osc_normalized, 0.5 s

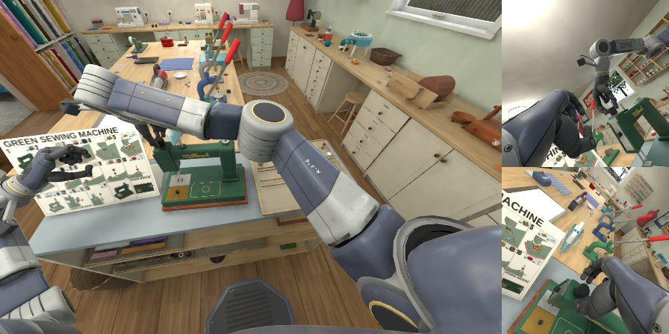R 575 196 274, 0 -1 -100, 100 -7 0, 38, tips 15 20 124, 24 73 125, 6 73 125, -10 41 65, -21 39 59. L 515 364 272, 46 -79 -41, -23 34 -91, 12, tips 17 -28 106, 17 -66 108, 6 -43 74, -10 -40 66, -21 -39 59. Base. Head -11 50. Camera 110 -13 627, 63 -13 -77, -20 -98 0

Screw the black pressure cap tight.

[-0.009, 0.011, -0.001, 0.003, 0.009, 0.536, 0.21, 0.000, 0.000, 0.000, 0.000, 0.000, 0.000, 0.000, 0.000, 0.000, 0.000, 0.000, 0.000, 0.000, 0.000, 0.000, 0.000, 0.000, 0.000, 0.000, 0.000, 0.000, 0.75, 0.000, 0.000, 0.000, 0.000, 0.000, 0.000, 0.000, 0.000, 0.000, 0.000, 0.000, 0.000, 0.000, 0.000, 0.000, 0.000, 0.000, 0.000, 0.000, 0.000]
